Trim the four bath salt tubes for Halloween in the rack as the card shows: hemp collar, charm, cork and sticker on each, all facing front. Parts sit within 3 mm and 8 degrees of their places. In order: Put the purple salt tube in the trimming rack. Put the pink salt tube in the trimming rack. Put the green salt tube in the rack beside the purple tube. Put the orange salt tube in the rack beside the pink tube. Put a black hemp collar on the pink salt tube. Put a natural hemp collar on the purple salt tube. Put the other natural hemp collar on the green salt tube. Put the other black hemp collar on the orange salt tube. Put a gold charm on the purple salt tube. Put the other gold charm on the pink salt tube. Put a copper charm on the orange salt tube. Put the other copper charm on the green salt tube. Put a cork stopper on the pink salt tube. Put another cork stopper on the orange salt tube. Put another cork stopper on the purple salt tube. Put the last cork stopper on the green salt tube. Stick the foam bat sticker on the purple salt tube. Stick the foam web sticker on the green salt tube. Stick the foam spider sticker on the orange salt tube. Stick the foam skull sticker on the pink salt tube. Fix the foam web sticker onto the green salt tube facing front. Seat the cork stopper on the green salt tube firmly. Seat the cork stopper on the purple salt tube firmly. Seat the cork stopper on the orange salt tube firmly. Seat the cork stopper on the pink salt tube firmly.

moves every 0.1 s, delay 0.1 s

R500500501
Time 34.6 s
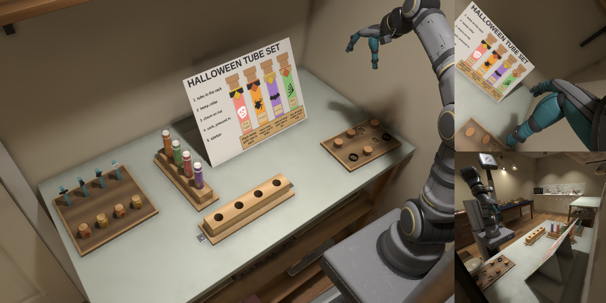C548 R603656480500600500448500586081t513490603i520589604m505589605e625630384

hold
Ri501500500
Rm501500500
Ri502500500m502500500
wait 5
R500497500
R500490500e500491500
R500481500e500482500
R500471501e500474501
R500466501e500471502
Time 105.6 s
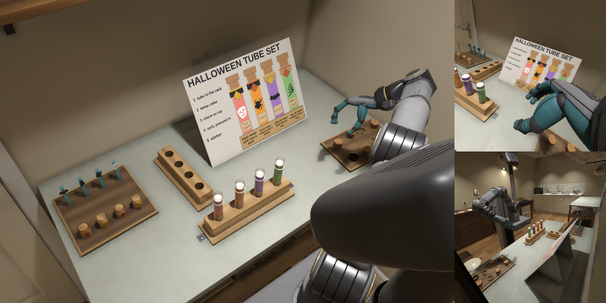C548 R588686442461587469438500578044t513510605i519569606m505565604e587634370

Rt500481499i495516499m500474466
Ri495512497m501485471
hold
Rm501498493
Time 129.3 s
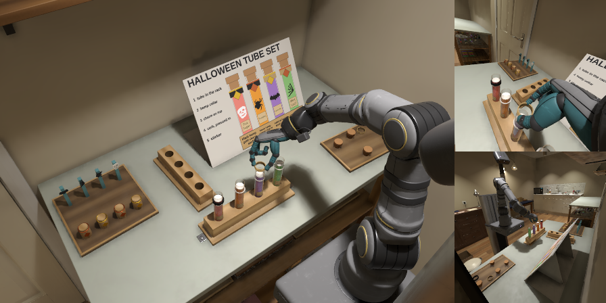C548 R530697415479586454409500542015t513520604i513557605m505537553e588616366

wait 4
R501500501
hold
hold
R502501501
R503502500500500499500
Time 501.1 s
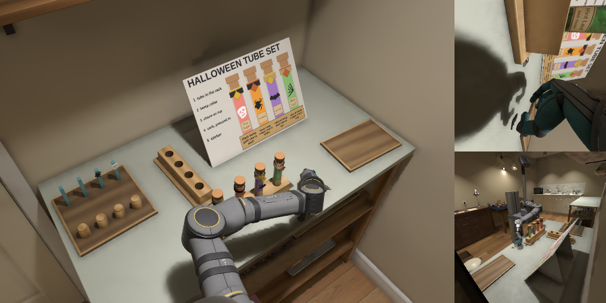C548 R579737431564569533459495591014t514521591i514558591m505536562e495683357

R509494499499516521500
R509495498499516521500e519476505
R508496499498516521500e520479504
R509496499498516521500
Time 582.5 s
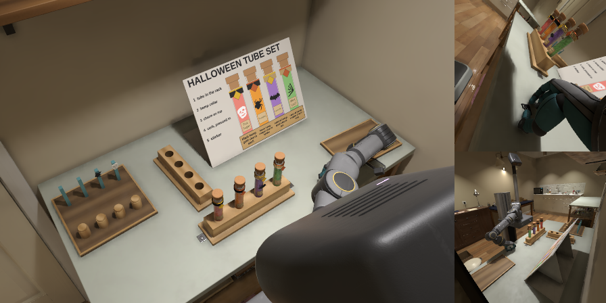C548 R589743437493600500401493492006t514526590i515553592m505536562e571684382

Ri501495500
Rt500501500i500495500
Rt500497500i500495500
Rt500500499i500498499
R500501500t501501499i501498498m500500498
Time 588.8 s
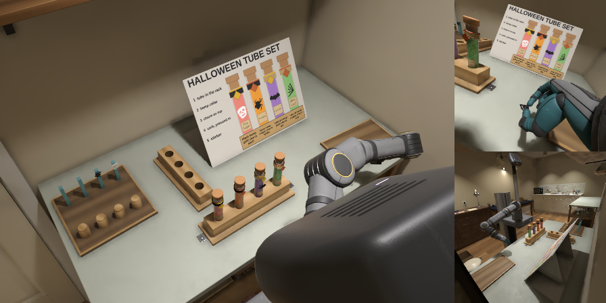C548 R593725436455587482454495589003t515526591i516547592m505537557e565666383

R512494506496522516500
R511494506496522516500
R510494507496522516500
R510494506496522515500
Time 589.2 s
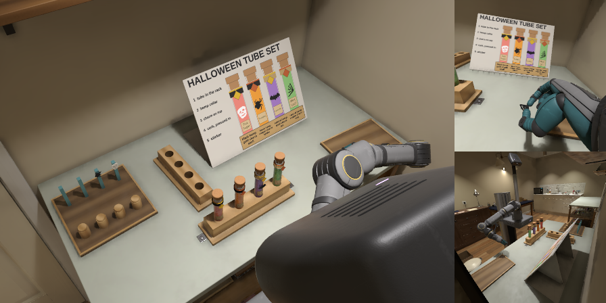C548 R596723438438578490476493597003t515527591i516547592m505537557e569665382

R510495506496522515500
R510494505496522516500
R510495505497522516500e501496499
R510495504497522516500
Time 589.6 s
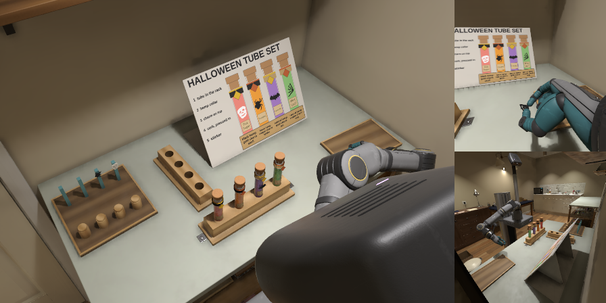C548 R599721440425567503500496600003t515527591i516547592m505537557e570663381

R510496505498522516500
R510497505498522516500
R510498505499522516500
R509499505499522516500
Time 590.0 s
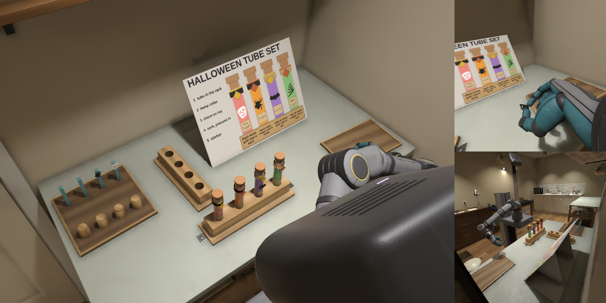C548 R602719442418553519523500597003t515527591i516547592m505537557e571662381

R508499505500522516500
R508499506500522516500
R508500506500522517500
R508500505500522517500
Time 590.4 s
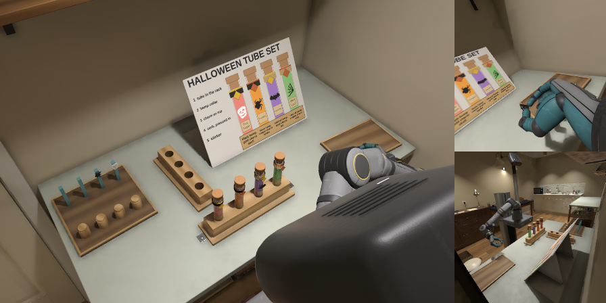C548 R605718444417540538544507589003t515527591i516547592m505537557e570659380

R508500504500522517500
R508499504500522516500e493491499
R507499504500521516500
R507499504499521516500
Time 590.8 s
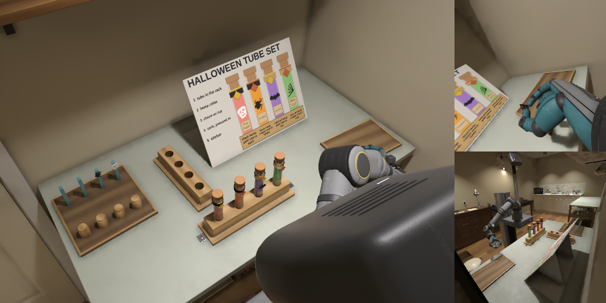C548 R607718446422525557561516577003t515527591i516547592m505537557e569657379

R507499504499521516500
R507499505499521516500
R506500505500519514500
R504500505500516512500
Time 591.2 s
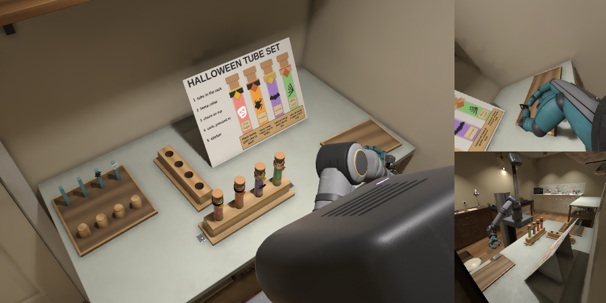C548 R610717448433513573573528562003t515527591i516547592m505537557e567653379

R503500503500511508500t499503498
hold
hold
hold
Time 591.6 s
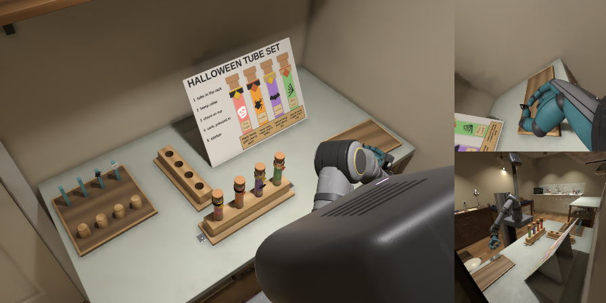C548 R611717450442507581577536552003t515527591i516547593m505537557e566651378

hold
B500503500
B500511500
B500524500
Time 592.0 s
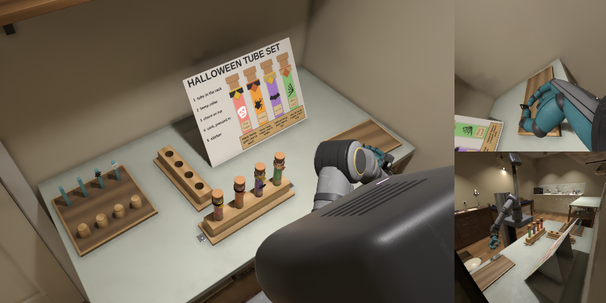C548 R612717450443506582578537551003t514527590i516548593m505537557e565651378

B500538500
B500550500
B500559500
B500565500
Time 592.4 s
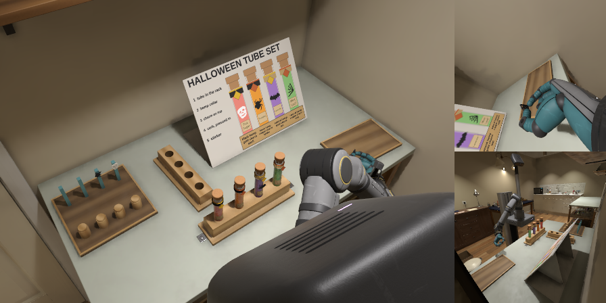C548 R601717442443506582578537551003t514527590i516548593m505537557e555651370

B500569500
B500571500
B500569499
B500565499
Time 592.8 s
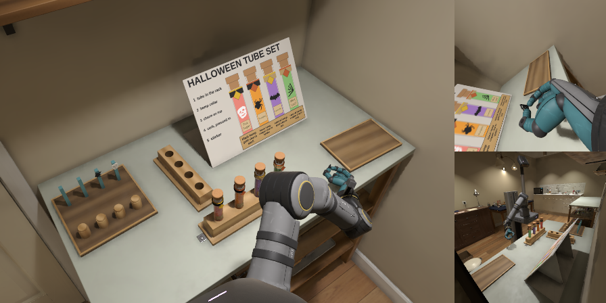C548 R582717429443506582578537551003t514527590i516548593m505537557e533651355

B500557500
B500548500
B500536500
B500523500
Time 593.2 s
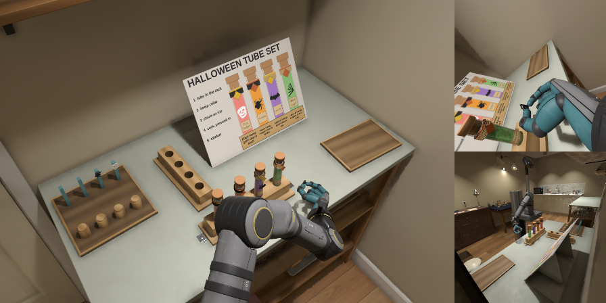C548 R560717413443506582578536551003t514527590i516548593m505537557e514651341

hold
hold
hold
hold
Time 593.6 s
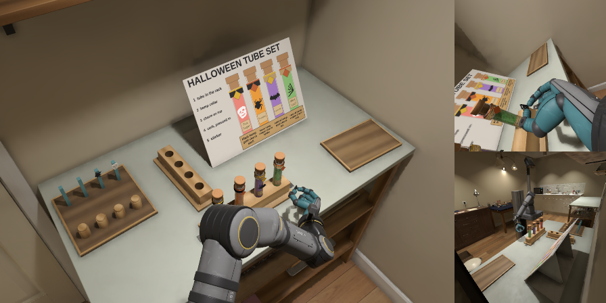C548 R555717409443506582578537551003t514527590i516548593m505537557e509651338

hold
R497499502
R495498505
R491499510
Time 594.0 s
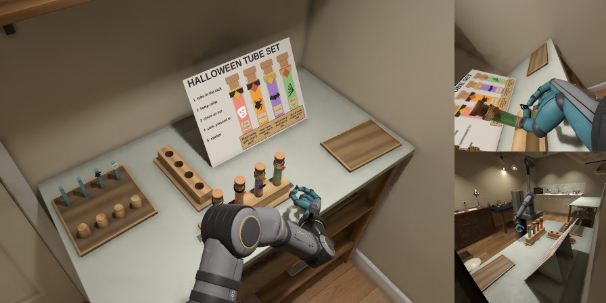C548 R556717410443507582578537551003t514527590i516548593m505537557e509651338

R488499515
R487501518
R486502520
R487502518
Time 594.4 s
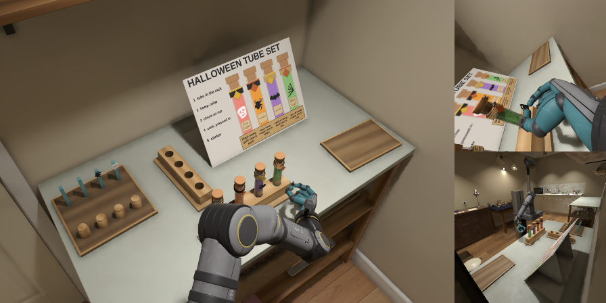C548 R553717412443506582578537551003t514527590i516548593m505537557e508651338

R488502517
R490502513
R492501511
Rt500502500i500496498
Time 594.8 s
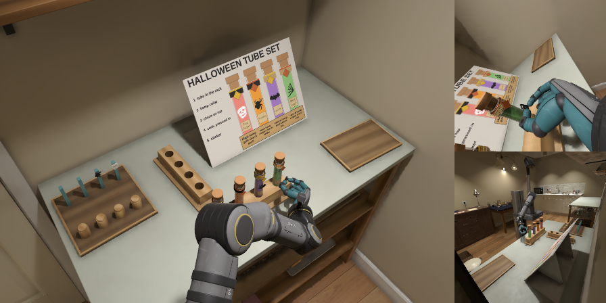C548 R550718418443506582578537551003t514527590i516548593m505537557e506652339

hold
hold
hold
hold
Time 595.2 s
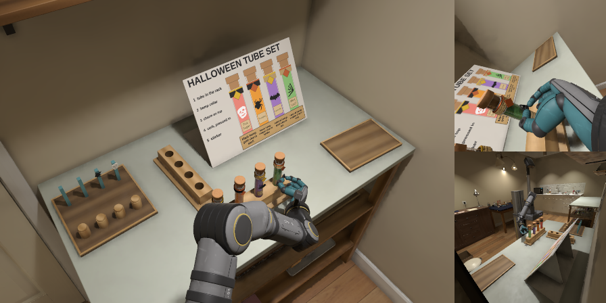C548 R548718420443506582578537551003t514526591i515547592m505537557e506652339

R499502502
R498504503
R497505504
R497503505
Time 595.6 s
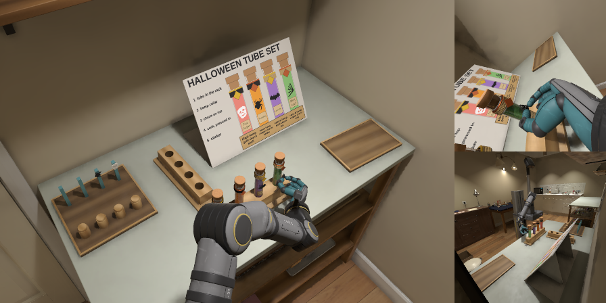C548 R548718420443506582578537551003t514526591i515547592m505537557e506652339

R497501505
R497500504
R497500503
R497500502t501504498
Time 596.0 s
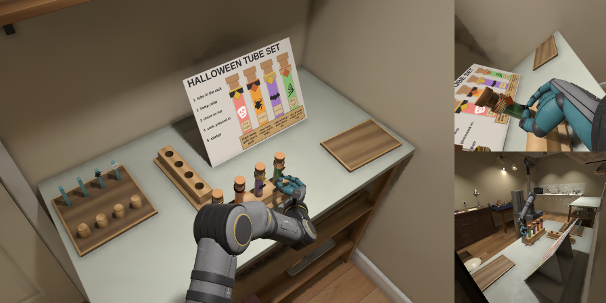C548 R547719422443507582578537551003t514526591i515547592m505537557e506653340

R498500502
R498501502
R498501502
R498501502500499500500
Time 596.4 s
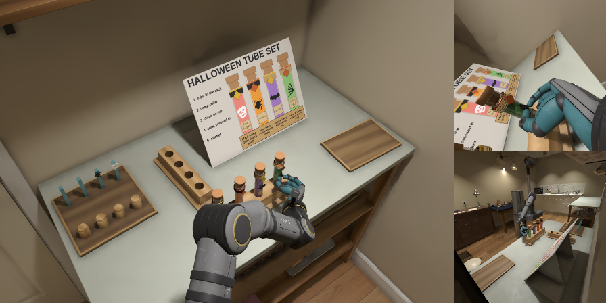C548 R547719422443506582578537551003t514526591i515547592m505537557e506653340

R497501502
R500500500500500500500
R499500500
hold
hold
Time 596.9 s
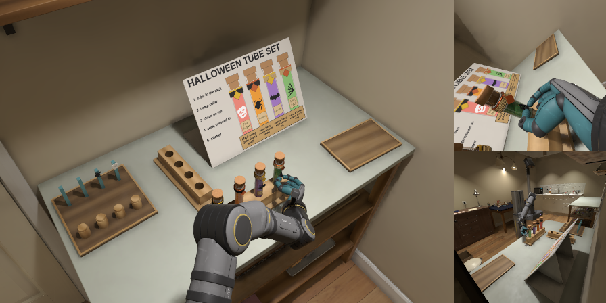C548 R546719422443506582578537551003t515526591i515547592m505537557e506653340

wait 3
R499500501
R499500502
R498500502
R498501502500499500500
hold
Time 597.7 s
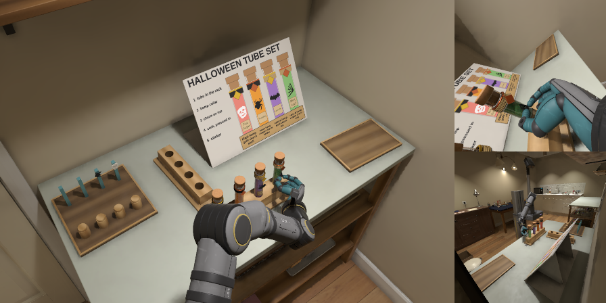C548 R546719422443506582578537551003t515526591i515547592m505537557e506653340

R498501503
hold
hold
Rt499504498
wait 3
R497500503
hold
hold
Rt499503499i500498499
R498500502t500501500i500499500
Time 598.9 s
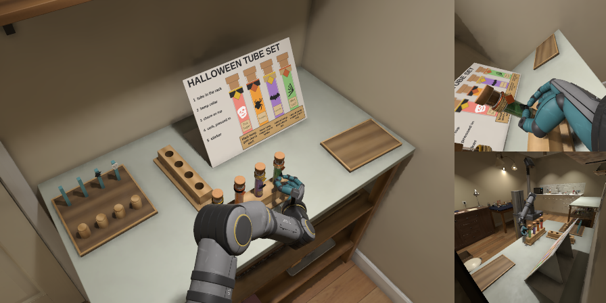C548 R546719422443506582578537551003t515526590i515547592m505537557e506654340

Rt500499500i500501500
Rt500498500
hold
R499500501t500499500
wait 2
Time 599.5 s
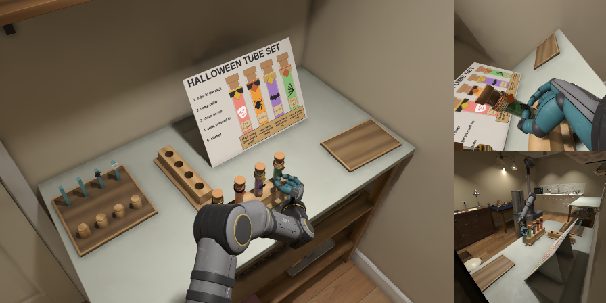C548 R546719423442506582577537552006t515524590i516548592m505537557e506654340

Ri500501500
hold
hold
Rt500496500i499506500m500500501
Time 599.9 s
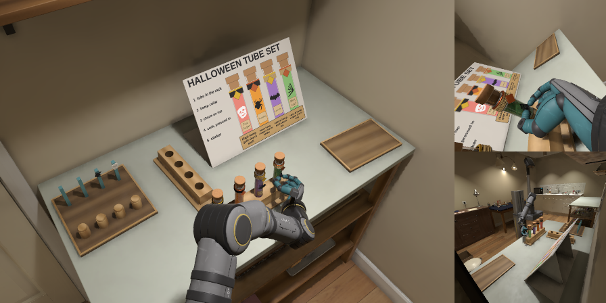C548 R546719423442506582577537552006t515524590i516548592m505537557e506654340

Rt500497500i499507500m500499503
Rt500499500
Rt500502500m500499503
Rm500500503
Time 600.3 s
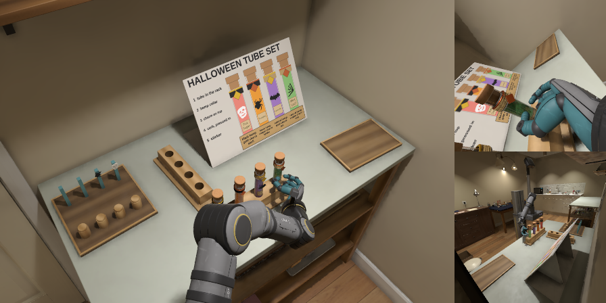C548 R546720423443506582577537552012t515521590i515554592m505536559e506654340

hold
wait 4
R502499497
R504497493
R507492488
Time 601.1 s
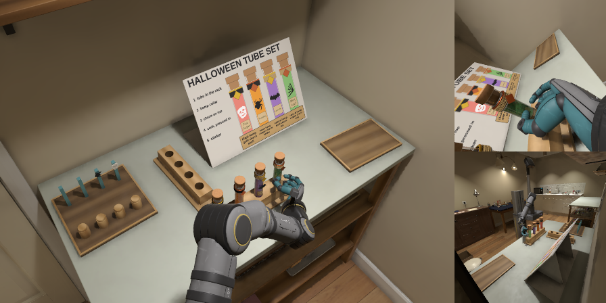C548 R546719423443506582577537552010t515523590i515556592m505536562e506654340

R509487485
R510483483
R511480483
R512479483
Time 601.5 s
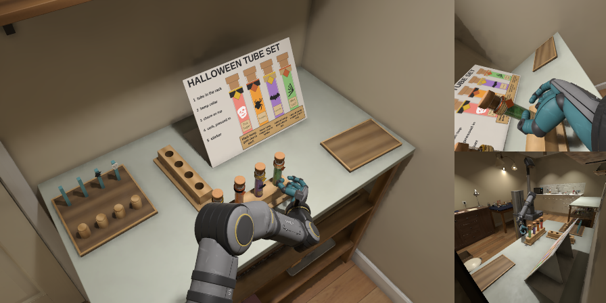C548 R549717419443506582578537551010t515523590i515556592m505536562e507651339

R513481484
R510486489
hold
R502496498
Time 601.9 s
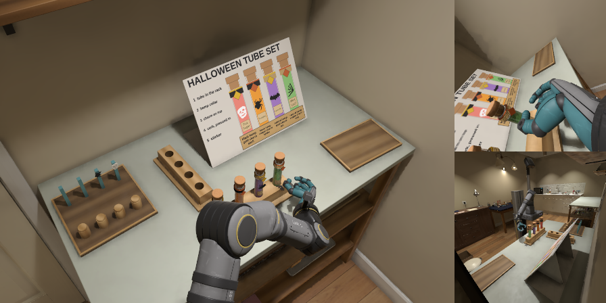C548 R552711414443506582578537551010t515523590i515556592m505536562e508646336

hold
hold
hold
R500487494t500497500i500503500
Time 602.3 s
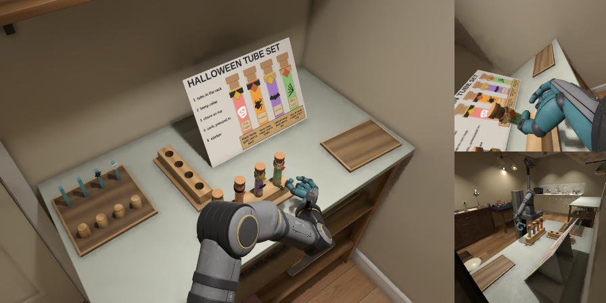C548 R553710413443506582577537552010t515523590i515556592m505536562e508646336

R497475488500500499500t499494501i499506500
R482464488501500499500e481468482
R463460493501500498500t499496500e471463477
R445461501502500498500
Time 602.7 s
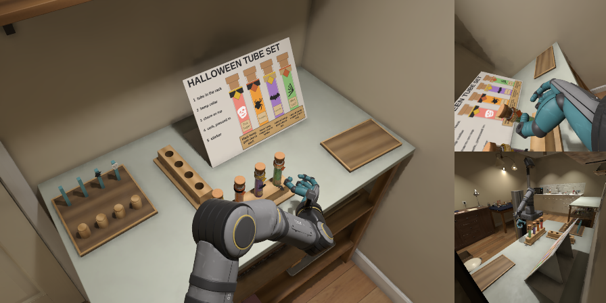C548 R552705411443507582578536551017t514519591i514560592m505536562e507641333

R433464507502500498500
R428469512
R425474515502500498500
R424481516
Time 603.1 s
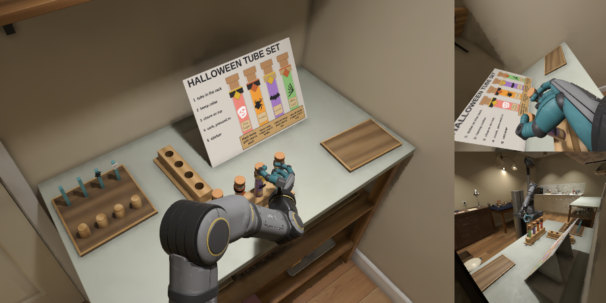C548 R532692412443506582579533552019t514518590i514562592m505536562e496630324

R422487514501500498500e469487479
R420492513501500498500
R418495511501500498500
R418501510502500498500
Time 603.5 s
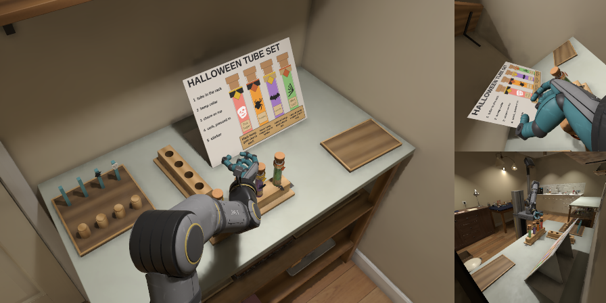C548 R512688416444506582580531552019t514517590i514562592m505536562e487625317

R419505510
R420510510502500498500
R420513511e459517499
R421517509502500498500e456521500
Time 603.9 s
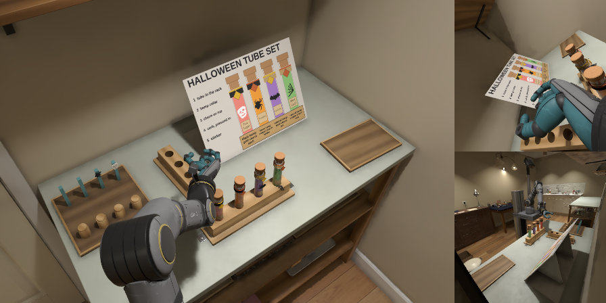C548 R484690420444506582580528553019t514517590i514562592m505536562e477625314

R422520507e455525499
R423522504502500498500
R424524503
R424527502502500498500
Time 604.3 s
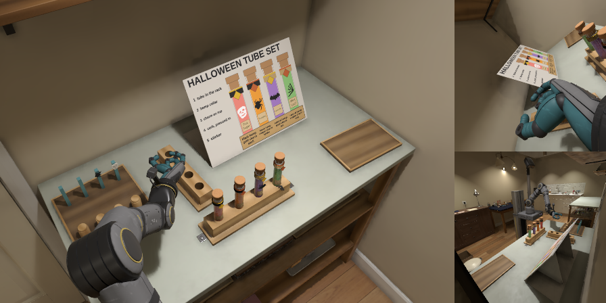C548 R464694422444505583581526553019t514517590i514562592m505536562e464632314

R425530501
R426534501502500498500
R427536501
R430541500501500498500
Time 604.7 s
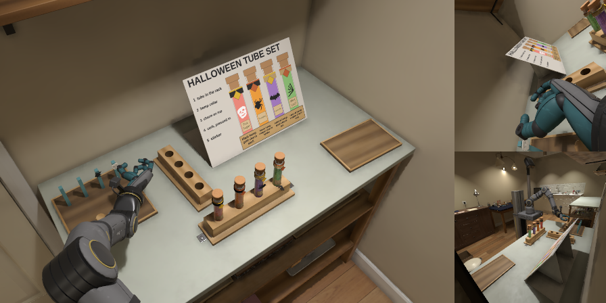C548 R438704422444505583581523554019t514517590i514562592m505536562e452642314

R435542501501501499500
R445539503501500499500
R457532507501500499500
R474520507
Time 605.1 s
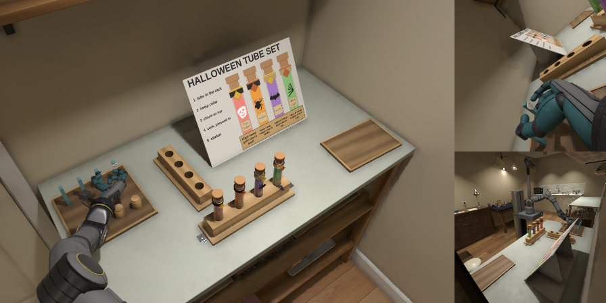C548 R420715423444505583582521554019t513517590i514562592m505536562e444657315

R486511505
hold
R499501500500500500500
hold
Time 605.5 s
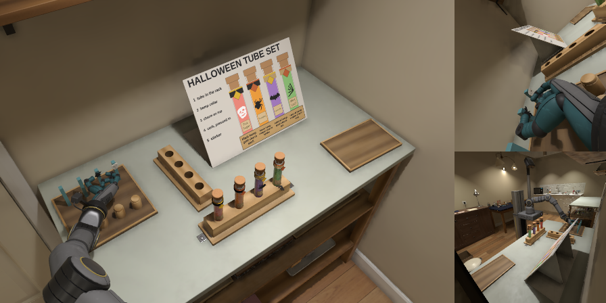C548 R413720424444505583582520554019t514517590i514562592m505536562e443665317

hold
R498502504
R496505507
R494508510
R494509511
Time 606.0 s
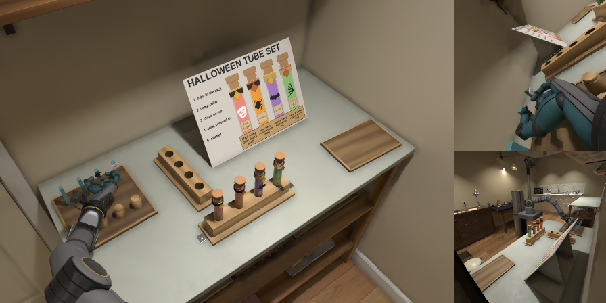C548 R413721425444504583582520554019t514517590i514562592m505536562e443666318

R496507508
R498504505
hold
hold
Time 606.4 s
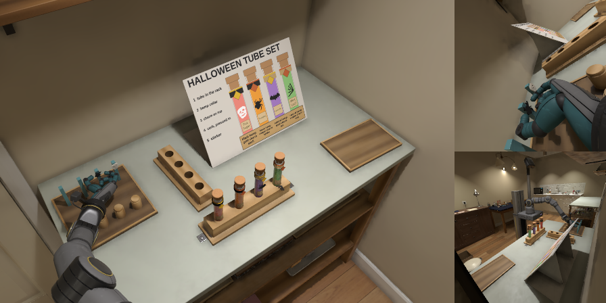C548 R411723427444504583582520554019t514517590i514562592m505536562e444670320

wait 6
Rt501505500i501495500
hold
Ri501495500
Ri500495500
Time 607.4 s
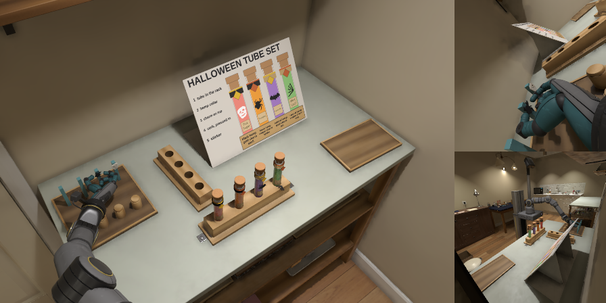C548 R411723428444504583582520554014t514520590i514558592m505536562e444670320

Ri500495500
Rt500501500i500495500
Rt500502500i501495500
Rt500504500
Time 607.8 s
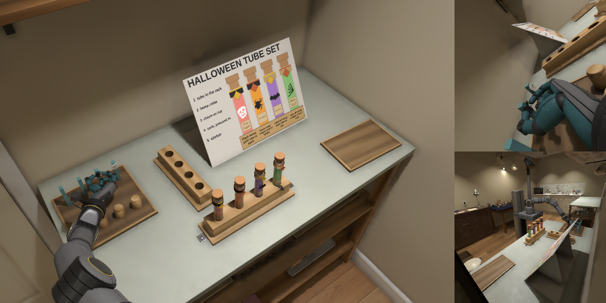C548 R411723428444504583582520554010t514523590i515554592m505536562e444670320

R501499500t500504500i500500499
Rt500499500i500498499
Rt500501499i500496498m500500499
Rm500500498
Rm500500497
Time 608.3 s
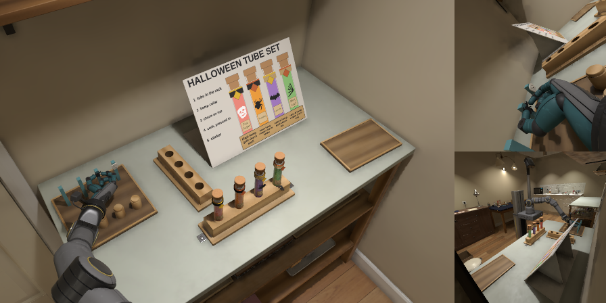C548 R411723428444505583582520554007t514524591i515551592m505536562e444670320

hold
R501499499m500500498
R502500498m500500498
R503500497
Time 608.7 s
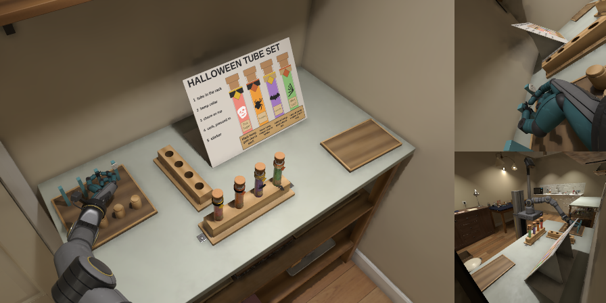C548 R411723428444504583582520554007t514524591i515551592m505536559e444670320

R503500497
R503499497
R504499495
R504499495e496497495
